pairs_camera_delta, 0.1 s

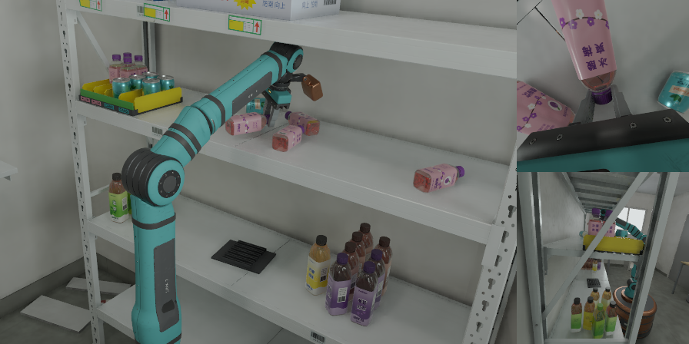R 32 -166 1598, -21 77 60, -45 -62 64, 30. Base. Camera 1043, 5 -92 -40

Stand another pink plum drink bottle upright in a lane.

position x=-18 y=-26 z=+13 rotation rx=+5.4 ry=-1.3 rz=-1.5 grip=-30
